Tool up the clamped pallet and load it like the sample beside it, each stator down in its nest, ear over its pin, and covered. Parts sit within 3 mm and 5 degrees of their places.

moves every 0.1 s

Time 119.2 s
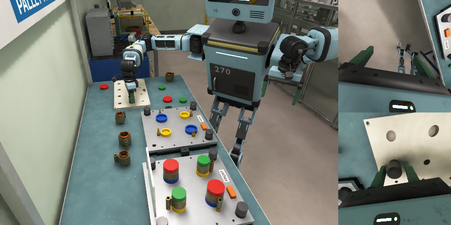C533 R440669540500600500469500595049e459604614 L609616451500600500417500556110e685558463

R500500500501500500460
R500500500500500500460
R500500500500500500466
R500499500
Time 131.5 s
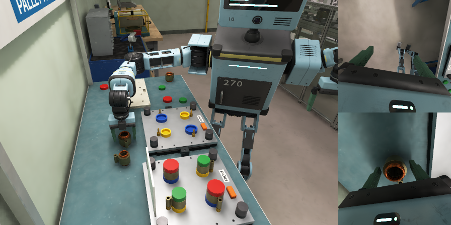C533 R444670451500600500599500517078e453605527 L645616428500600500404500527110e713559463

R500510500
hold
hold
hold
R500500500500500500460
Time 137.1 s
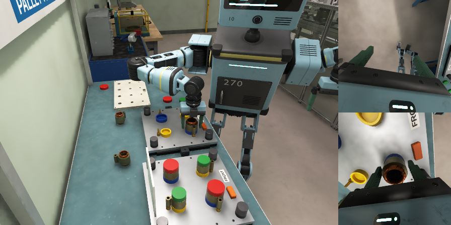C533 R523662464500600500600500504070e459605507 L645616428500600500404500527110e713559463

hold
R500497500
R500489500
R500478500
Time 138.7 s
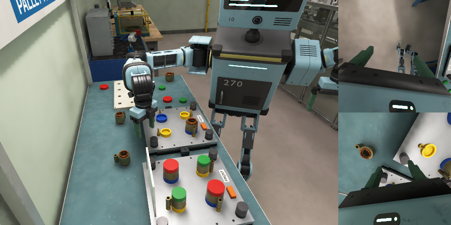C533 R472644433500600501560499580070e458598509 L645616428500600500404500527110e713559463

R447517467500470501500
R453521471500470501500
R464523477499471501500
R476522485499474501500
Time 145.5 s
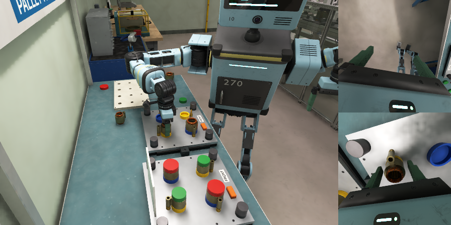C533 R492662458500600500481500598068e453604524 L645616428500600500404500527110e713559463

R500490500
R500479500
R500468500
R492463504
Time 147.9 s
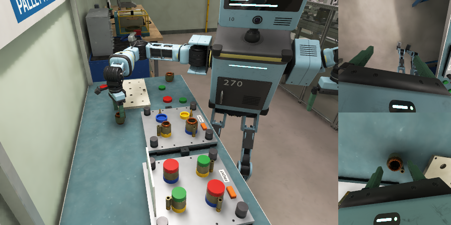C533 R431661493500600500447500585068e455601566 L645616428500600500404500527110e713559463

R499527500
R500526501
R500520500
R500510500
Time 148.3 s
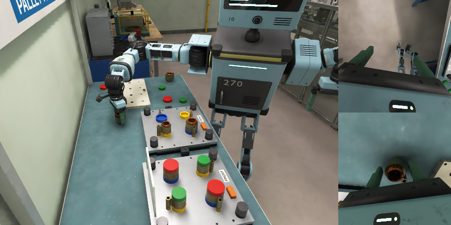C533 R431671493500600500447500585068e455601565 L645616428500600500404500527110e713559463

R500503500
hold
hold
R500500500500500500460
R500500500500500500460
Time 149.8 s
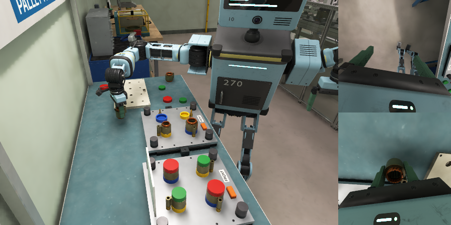C533 R433661491500600500451500587047e455601565 L645616428500600500404500527110e713559463

R533461474500504500500
R539467469500503500500
R541472467500503500500
R543477467501504500500
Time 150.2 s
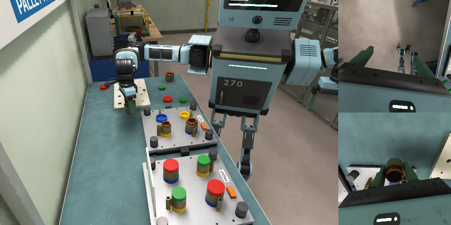C533 R448646479500600500456500590047e452600554 L645616428500600500404500527110e713559463

R544480466500504500500e496495459
R545483465500504500500e498492459
R546486465500503499500
R546489464500503500500
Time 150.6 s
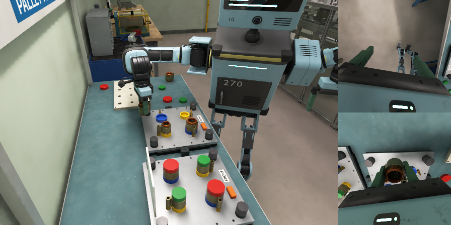C533 R467638464500600500461500592047e452597535 L645616428500600500404500527110e713559463

R546491464500504500500
R546493464500504500500
R546495464499504500500
R546496464499504500500e518493452
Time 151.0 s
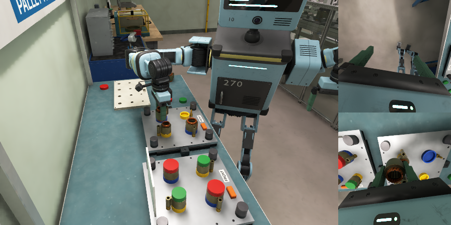C533 R487635448500600501467499594047e456595513 L645616428500600500404500527110e713559463

R546497464499503500500e522491453
R546498464500503500500
R542499468500504499500
R534500474500504499500
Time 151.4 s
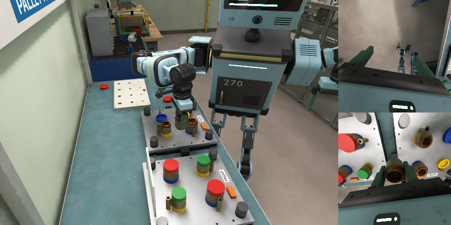C533 R510634431500600501473499596047e467593493 L645616428500600500404500527110e713559463

R525498480499503500500
R517498487499502500500
R510499493499502500500
hold
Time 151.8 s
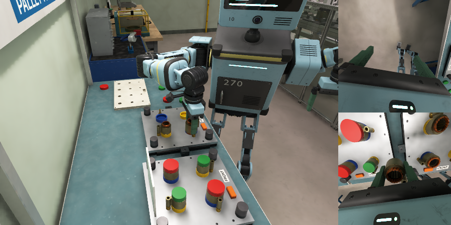C533 R518634425500600500476500597047e473593486 L645616428500600500404500527110e713559463

hold
hold
R500498500
B499500499
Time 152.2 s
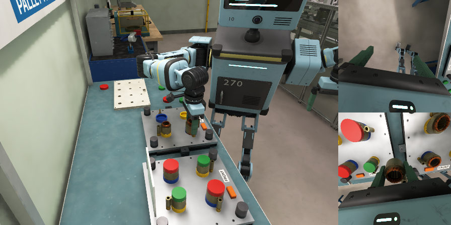C533 R518634424500600500477500597047e473593486 L645616428500600500404500527110e713559463

B497503493
B492509480
B486516466
B481521453
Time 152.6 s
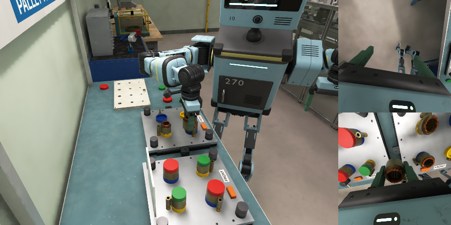C533 R515634433500600500484500599047e475593495 L642616428500600500406500534110e713559459

B478526443
B475530435
B473532430
B472534427
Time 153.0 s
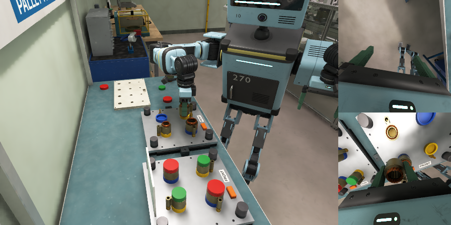C533 R512634455500600500502500600047e484593526 L636616428500600500413500550110e711559445

B472533428
B473532431
B476529437
B480525446
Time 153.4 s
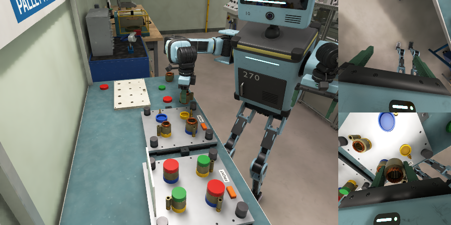C533 R515634485500600500525500597047e501593557 L630616430500600500427500569110e707559431

B484519458
B488513470
B493507484
hold
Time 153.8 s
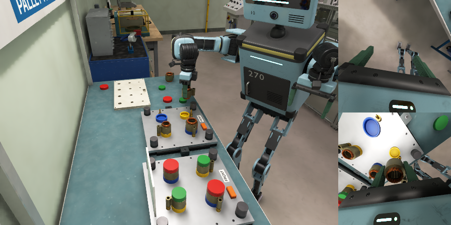C533 R517634494500600500532500595047e511593570 L627616431500600500433500574110e704559424

hold
hold
hold
hold
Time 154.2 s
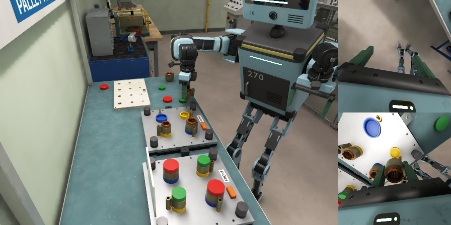C533 R517634494500600500532500595047e511593570 L627616430500600500433500574110e704559424

R501504500
R500511500
R499520500
R500525500
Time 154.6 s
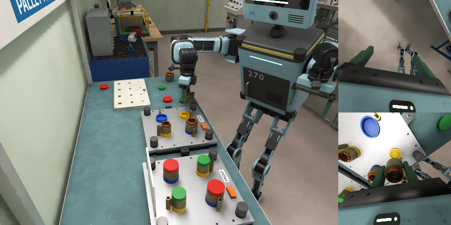C533 R517641494500600500532500595047e511595570 L627616430500600500433500574110e704559424

R501528500
R501526500
R500520500
R500512500
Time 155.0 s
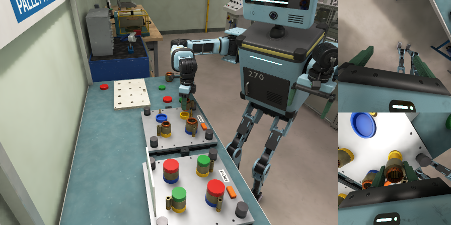C533 R517651494500600500532500595047e511601570 L627616430500600500433500574110e704559424

R500505501
hold
R500499500
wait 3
R500499501
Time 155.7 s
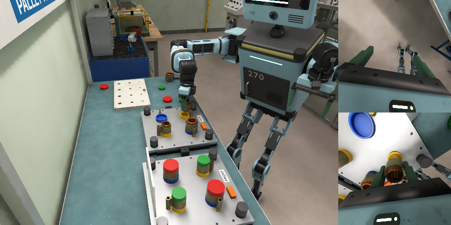C533 R517652494500600500532500595047e511601571 L627616430500600500433500574110e704559424

R500501502
R499503503
R499503502
R500503500
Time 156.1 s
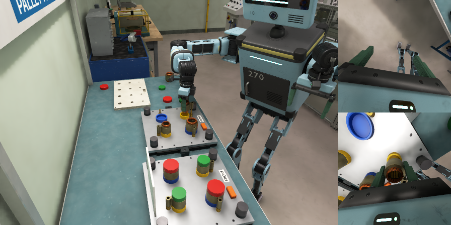C533 R516654495500600500532500595047e511602572 L627616430500600500433500574110e704559424

R501504500
R501504500
R500504500
R500504500
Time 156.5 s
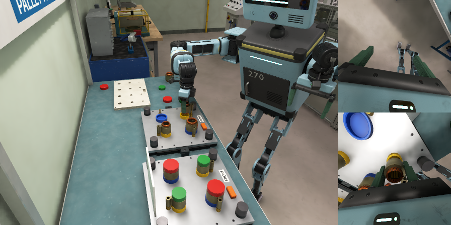C533 R517656495500600500532500595047e511603571 L627616430500600500433500574110e704559424

R500504500
R500504500
R501504500
R501504500
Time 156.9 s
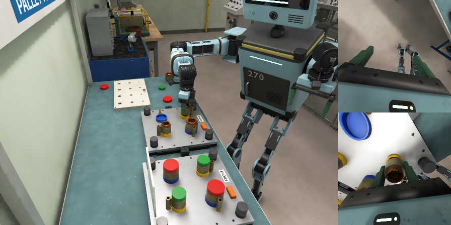C533 R517659495500600500532500595047e511604571 L627616430500600500433500574110e704559424

R500504500
R500504500
R501505501
R501503500
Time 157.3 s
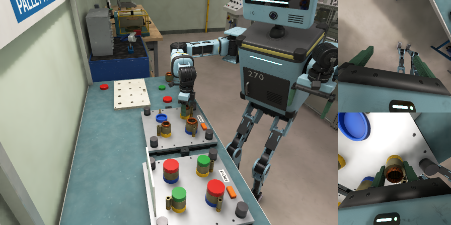C533 R516661495499600500532500595047e511605572 L627616430500600500433500574110e704559424

hold
hold
hold
R501500500500499499531
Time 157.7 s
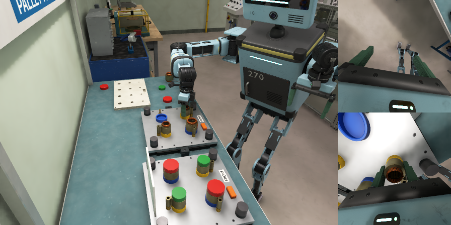C533 R517661495499600500532500595049e511606571 L627616430500600500433500574110e704559424

hold
hold
hold
hold
hold
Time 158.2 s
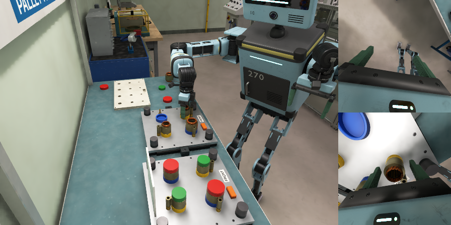C533 R517662494500600500531500595078e511606571 L627616430500600500433500574110e704559424

R500496501
R500489501
R500477500
R500466499
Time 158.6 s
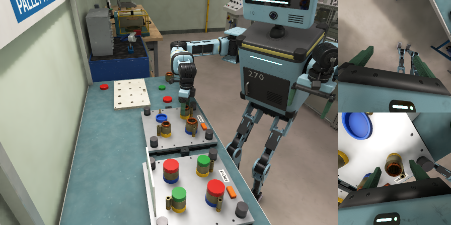C533 R517657495500600500531500595078e511604572 L627616430500600500433500574110e704559424

R498463509500503501500e499480508
R496468527500507501500
R494477544500512500500
R492489557500517499500
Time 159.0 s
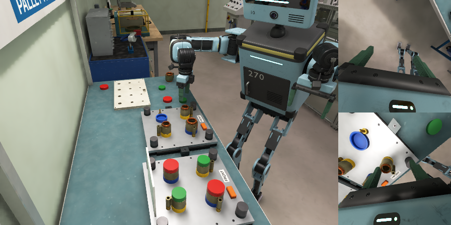C533 R515642508499600499544501590078e510597582 L627616430500600500433500574110e704559424

R491497563500519499500
R491500564501519499500
R491500564501519500500
R491500564501520500500
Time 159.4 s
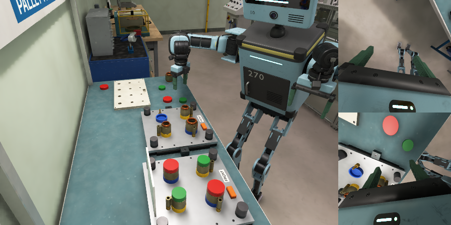C533 R511642533499600500565501576078e513598610 L627616430500600500433500574110e704559424

R492500563500520499500
R491500564500520499500
R491500563501520500500
R491500562501519500500
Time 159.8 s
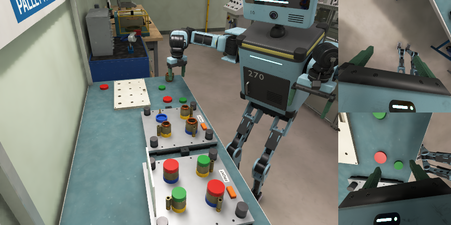C533 R507642561500600500585500552078e526599635 L627616431500600500433500574110e704559424

R491501563500519500500
R491502564500520500500e542504540
R491504564501520500500e542507534
R491507562501519500500e541507529
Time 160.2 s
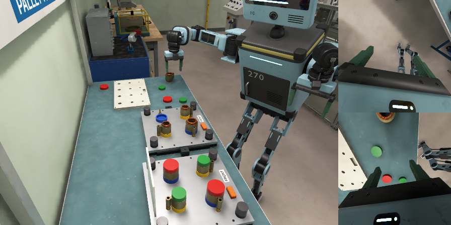C533 R503643593500600500598500521078e545601653 L627616431500600500433500574110e704559424

R491512561500519500500
R491516560500519500500
R492520553501520500500
R494522541501520500500
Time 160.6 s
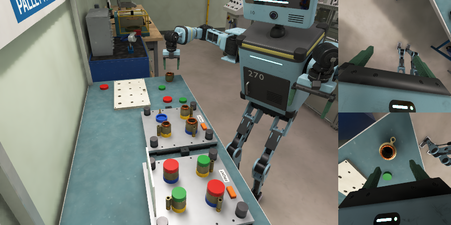C533 R500650615500600500600500496078e561601662 L627616430500600500433500574110e704559424

R496521526500517500500e513503505
R498518514500514500500e506504502
R499511505501509500500
R499505501
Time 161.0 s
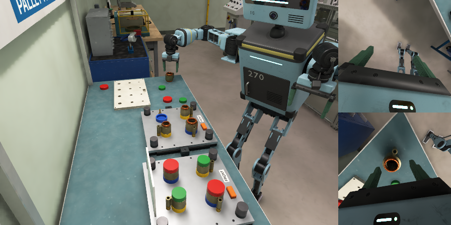C533 R499657623500600500597500475078e564602663 L627616430500600500433500574110e704559424

R500501500500501501500
R500500500
R500500500500500500500
R498502500
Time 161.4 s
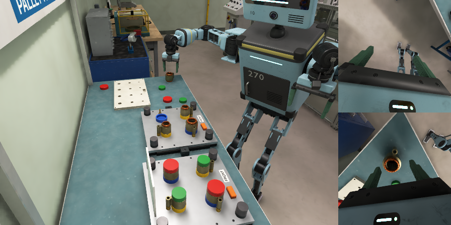C533 R499658623500600500596500474078e565602663 L627616430500600500433500574110e704559424

R494506501
R493514501
R496524500
R499527500e497502499
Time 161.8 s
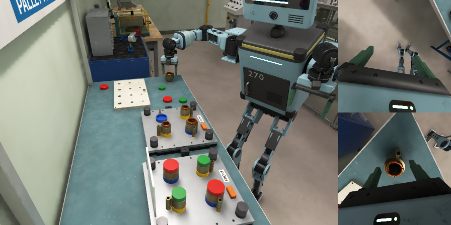C533 R497665623500600500597500474078e562602662 L627616430500600500433500574110e704559424

R500523500e498504499
R500515500
hold
hold
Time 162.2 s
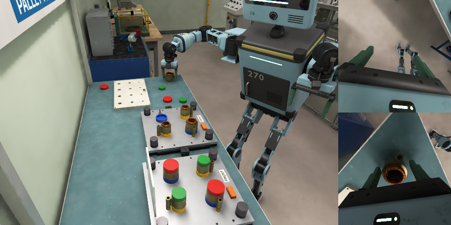C533 R497671623500600500597500474078e562603662 L627616430500600500433500574110e704559424

R500500499
hold
R500500500500500500460
R500500500500500500460
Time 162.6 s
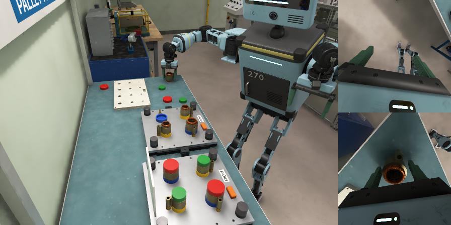C533 R497671623500600500596500474065e562603662 L627616430500600500433500574110e704559424

R500500500500500500460
R500500500500500500460
R501500500500500500490
R501500500500500500490
R500496500500499500490
R500490500500496500500
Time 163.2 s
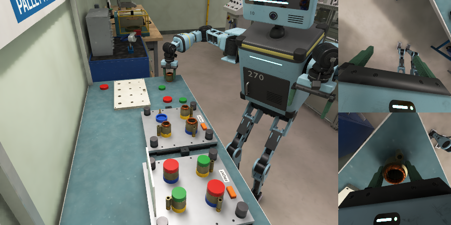C533 R497670623500600500597500474058e562603662 L627616430500600500433500574110e704559424

R499480495500494500500
R499471488500492500500
R498464475500490500500
R497464461500490500500e479501491
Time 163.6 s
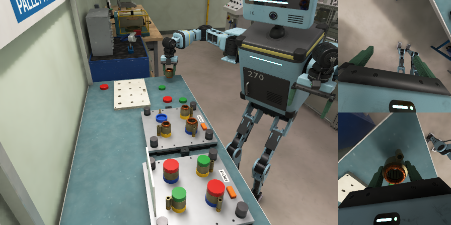C533 R496661619500600500599500484058e560601661 L627616431500600500433500574110e704559424

R496469451500490500500e468502484
R495474446500490500500e463499479
R495479444500490500500e461497475
R496483443500490500500
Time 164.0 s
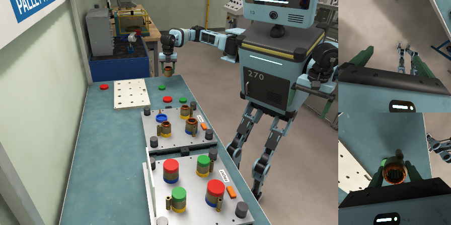C533 R494649595500600500600500501058e544601652 L627616430500600500433500574110e704559424

R496485442500490500500
R496490442500491500500
R495492442500491501500
R496493442499490500500
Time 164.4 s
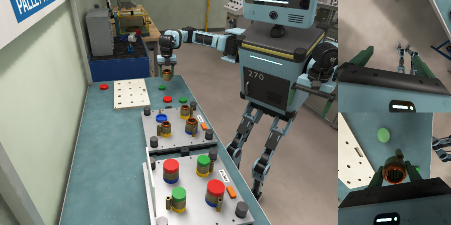C533 R492644569500600501599500516058e528599636 L627616430500600500433500574110e704559424

R496495441499490500500
R495497441500490500500
R495498441500490501500
R496498441500490501500e480496447
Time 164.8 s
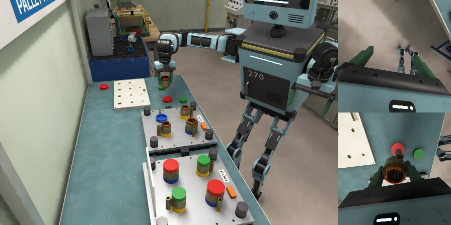C533 R490643543500600500595499531058e515599615 L627616430500600500433500574110e704559424

R496497441500490501500e484493445
R495497441499490500500e488495444
R495497441499490500500e493496444
R495498441500490501500e497497442
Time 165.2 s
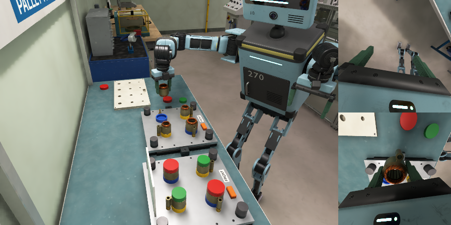C533 R488643517501600500589499545058e510597590 L627616430500600500433500574110e704559424

R495498442500490501500e502497442
R495501442500490501500e507499441
R495505452499492501500e509501451
R497515469499493501500e507506469
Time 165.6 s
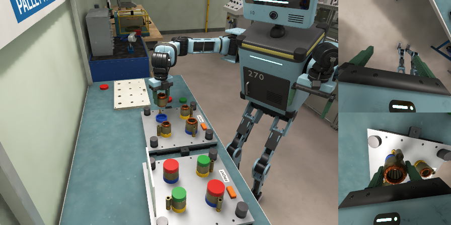C533 R486645492500600500582499557058e512597565 L627616430500600500433500574110e704559424

R498519487500495500500e504509487
R498516497e501507496
R499510501
R500503501
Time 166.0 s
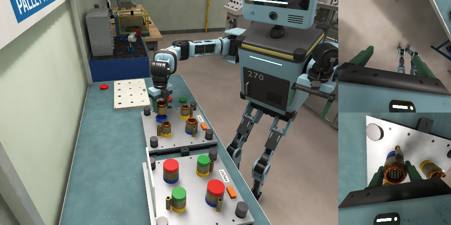C533 R486653489501600501580499561058e513600561 L627616430500600500433500574110e704559424

hold
hold
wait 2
R501500500
R502502500
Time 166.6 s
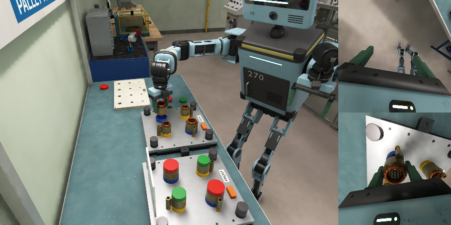C533 R486653489500600500580499560058e513600561 L627616430500600500433500574110e704559424

R502503500500499500500
R500502500
R500503500
R501503500
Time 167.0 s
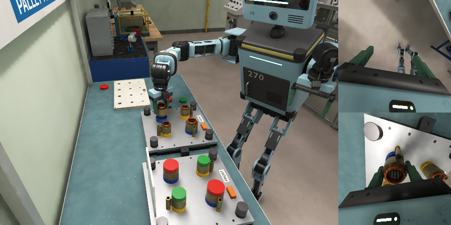C533 R486655489500600500579499561058e513601561 L627616430500600500433500574110e704559424

R501503500
R500502500
R500503500
R500503500
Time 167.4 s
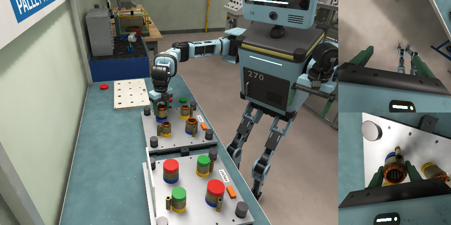C533 R486657489500600500579499561058e513602561 L627616430500600500433500574110e704559424

R500503500
R501502500
R501503500
R501503500
